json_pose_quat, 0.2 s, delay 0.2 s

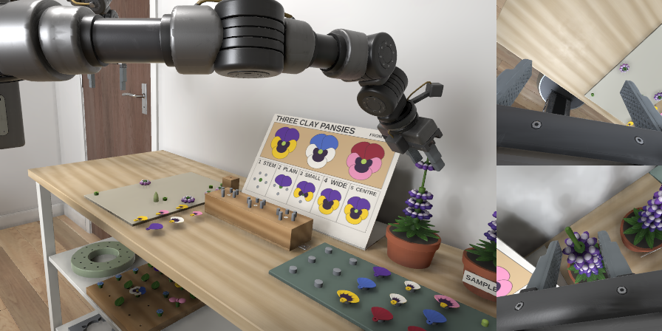R 646 -801 233, 61 -40 -68, -54 -84 0, 46. L 582 213 316, 0 0 -100, 34 -94 0, 110. Base. Camera -183 -893 399, 81 53 -26, 56 -82 6
{"right": {"position": [0.646, -0.801, 0.233], "rotation": [0.112, 0.880, -0.259, 0.382], "gripper": 0.046}, "left": {"position": [0.582, 0.213, 0.316], "rotation": [0.002, -0.985, -0.170, 0.001], "gripper": 0.110}, "base": [0.000, 0.000, 0.000]}

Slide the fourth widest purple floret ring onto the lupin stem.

{"right": {"position": [0.645, -0.800, 0.191], "rotation": [0.114, 0.878, -0.263, 0.382], "gripper": 0.060}, "left": {"position": [0.583, 0.214, 0.316]}}
